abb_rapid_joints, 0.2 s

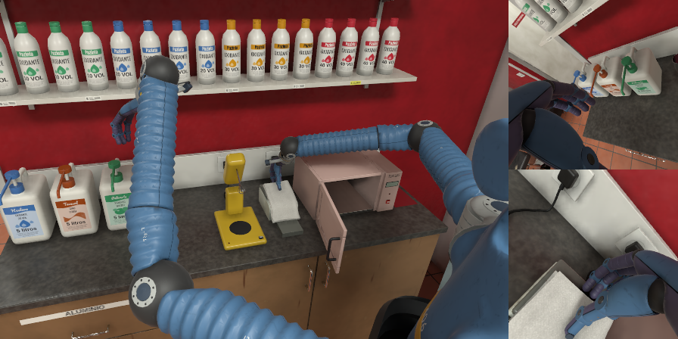R joints 91 72 -105 90 57 -64 74, 739 -675 970, -5 5 -100, 71 -70 -7, 47, tips 15 10 144, 23 72 142, 6 72 142, -10 73 137. L joints 85 3 -45 71 35 -105 42, 874 -70 1376, 0 0 -100, -100 0 0, 116, tips 15 27 139, 23 -111 142, 6 -111 142, -10 -112 137. Torso joints 475. Camera 176 569 1821, 42 -76 -50, -87 -49 3
T_ROB_R: MoveAbsJ [91.2,71.5,-104.8,89.7,57.4,-63.9,74.3], vmax, fine, tool0;
T_ROB_R: g_MoveTo 46.8;
T_ROB_R: Set_thumb [15.0,10.3,144.2];
T_ROB_R: Set_index [23.0,72.1,142.1];
T_ROB_R: Set_middle [5.9,72.1,141.9];
T_ROB_R: Set_ring [-10.4,72.7,137.5];
T_ROB_L: MoveAbsJ [85.3,3.1,-44.6,70.7,34.6,-104.5,42.0], vmax, fine, tool0;
T_ROB_L: g_MoveTo 116.2;
T_ROB_L: Set_thumb [15.2,26.8,138.8];
T_ROB_L: Set_index [23.0,-110.9,142.2];
T_ROB_L: Set_middle [6.0,-110.9,142.1];
T_ROB_L: Set_ring [-10.5,-111.6,137.4];
Set_torso [475.2];

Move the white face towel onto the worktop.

T_ROB_R: MoveAbsJ [90.9,71.5,-104.9,89.6,57.2,-63.5,74.6], vmax, fine, tool0;
T_ROB_R: g_MoveTo 45.8;
T_ROB_R: Set_thumb [15.1,10.4,144.3];
T_ROB_R: Set_index [22.9,72.2,142.1];
T_ROB_R: Set_middle [5.9,72.4,141.9];
T_ROB_R: Set_ring [-10.4,72.3,137.4];
T_ROB_L: MoveAbsJ [85.4,3.1,-44.6,70.6,34.6,-104.5,41.9], vmax, fine, tool0;
